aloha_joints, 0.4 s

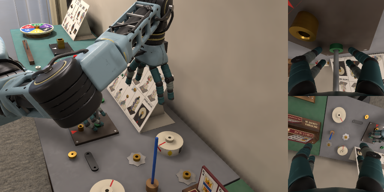R joints 2 112 21 104 118 -105 -69, 373 -404 404, 0 0 -100, 0 100 0, 112, tips 19 -66 131, 19 66 131, -19 66 131, -19 -66 131. L joints 31 28 -71 110 14 -57 -54, 436 -43 40, 51 -45 -74, 66 75 0, 62, tips 18 37 131, 19 -41 131, -19 -35 131, -19 35 131. Torso joints 781. Base. Camera -70 -842 768, 59 61 -53, 74 -67 5
[0.544, 0.490, -1.244, 1.926, 0.252, -0.998, -0.934, 0.56, 0.018, 0.037, 0.131, 0.019, -0.041, 0.131, -0.019, -0.035, 0.131, -0.019, 0.035, 0.131, 0.040, 1.961, 0.360, 1.815, 2.064, -1.834, -1.196, 1.00, 0.019, -0.066, 0.131, 0.019, 0.066, 0.131, -0.019, 0.066, 0.131, -0.019, -0.066, 0.131, 0.781, 0.000, 0.000, 0.000]

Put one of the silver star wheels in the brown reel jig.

[0.531, 0.596, -1.220, 2.125, 0.270, -1.091, -0.911, 0.49, 0.018, 0.036, 0.131, 0.019, -0.036, 0.131, -0.019, -0.035, 0.132, -0.019, 0.035, 0.132, 0.041, 1.960, 0.360, 1.816, 2.064, -1.834, -1.196, 1.00, 0.019, -0.066, 0.131, 0.019, 0.066, 0.131, -0.019, 0.066, 0.131, -0.019, -0.066, 0.131, 0.781, 0.000, 0.000, 0.000]
